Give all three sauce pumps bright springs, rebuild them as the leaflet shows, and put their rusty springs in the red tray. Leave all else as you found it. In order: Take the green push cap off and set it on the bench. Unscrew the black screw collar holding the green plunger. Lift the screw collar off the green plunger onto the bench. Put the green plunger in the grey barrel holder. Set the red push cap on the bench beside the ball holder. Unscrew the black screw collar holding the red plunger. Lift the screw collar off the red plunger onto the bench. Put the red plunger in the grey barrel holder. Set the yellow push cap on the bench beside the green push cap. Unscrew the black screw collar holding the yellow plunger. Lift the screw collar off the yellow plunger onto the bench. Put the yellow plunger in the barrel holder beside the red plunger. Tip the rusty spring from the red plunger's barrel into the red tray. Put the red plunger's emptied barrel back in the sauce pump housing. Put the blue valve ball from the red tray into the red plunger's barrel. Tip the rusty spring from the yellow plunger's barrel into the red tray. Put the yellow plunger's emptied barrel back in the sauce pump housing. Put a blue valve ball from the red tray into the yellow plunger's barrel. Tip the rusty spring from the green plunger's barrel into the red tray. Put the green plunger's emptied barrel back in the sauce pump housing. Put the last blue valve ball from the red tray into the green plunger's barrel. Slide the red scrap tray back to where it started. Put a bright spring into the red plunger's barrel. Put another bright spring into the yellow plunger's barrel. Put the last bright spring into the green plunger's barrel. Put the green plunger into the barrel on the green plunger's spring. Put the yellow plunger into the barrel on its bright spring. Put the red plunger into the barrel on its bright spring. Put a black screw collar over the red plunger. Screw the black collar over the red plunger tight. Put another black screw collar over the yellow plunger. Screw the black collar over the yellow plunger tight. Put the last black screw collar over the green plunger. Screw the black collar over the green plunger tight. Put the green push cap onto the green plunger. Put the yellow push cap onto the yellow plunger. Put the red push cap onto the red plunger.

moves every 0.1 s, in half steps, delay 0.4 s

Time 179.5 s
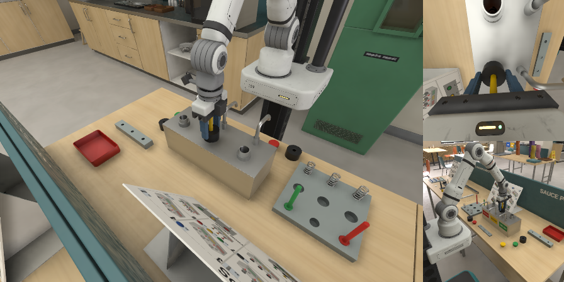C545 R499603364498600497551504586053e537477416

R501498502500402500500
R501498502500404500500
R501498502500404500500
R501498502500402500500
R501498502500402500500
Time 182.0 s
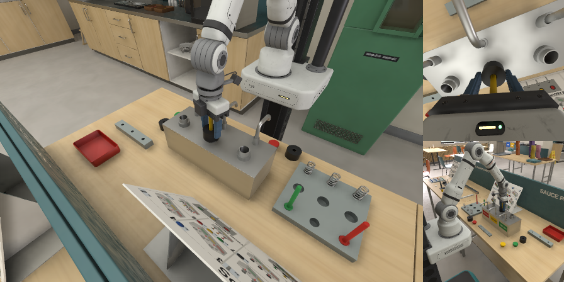C545 R500603363498600503562504422053e537477416

hold
hold
R499500498500504500500
R500498500500520500500
R500498500500542500500
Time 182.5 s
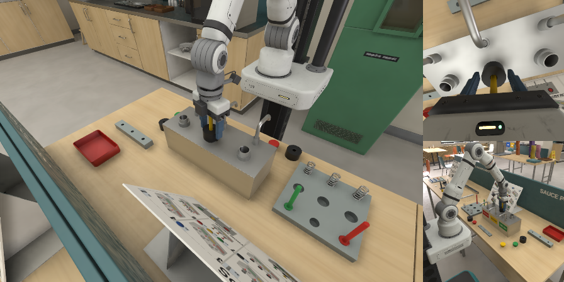C545 R500603363498600503563504422066e537477416

R500498500500568500500
R500500500500588500500
R500500500500596500500
R500500500500596500500
R500500500500596500500
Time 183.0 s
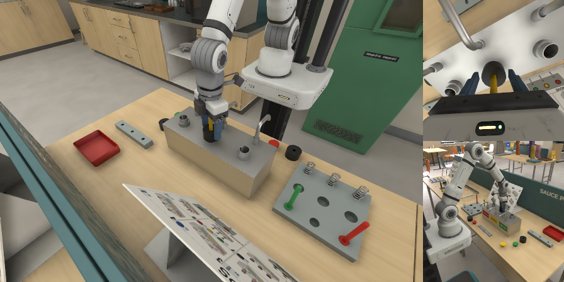C545 R500603363499600504544504410066e537477416

R501500502500596500500
R501500502500596500500
R500498500500598500500
R500498500500598500500
R500500500502596499500
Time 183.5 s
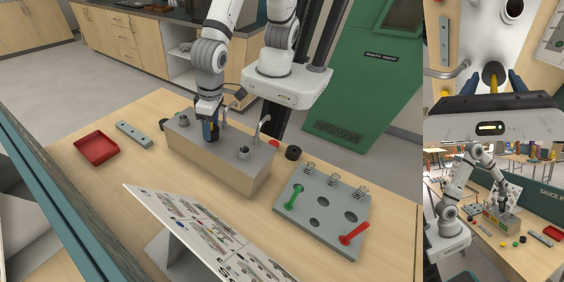C545 R500603363502600503450504414066e537477416

R500500500502596499500
R500500500500596500500
R500500500498596501500
R500500500500598500500
R500500500500598500500
